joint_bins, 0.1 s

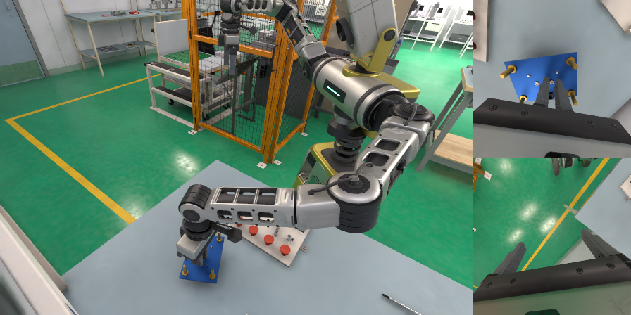R joints -19 125 36 105 -55 92 -147, 377 -317 359, 0 0 -100, 0 100 0, 110. L joints 83 38 -99 63 -89 75 166, 554 288 66, 0 0 -100, 63 77 0, 12. Torso joints 478. Base. Camera 565 616 647, -20 -76 -61, -98 21 6

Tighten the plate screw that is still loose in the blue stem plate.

128 128 128 128 128 128 128 255 127 128 128 127 128 127 128 28 128 128 128 128
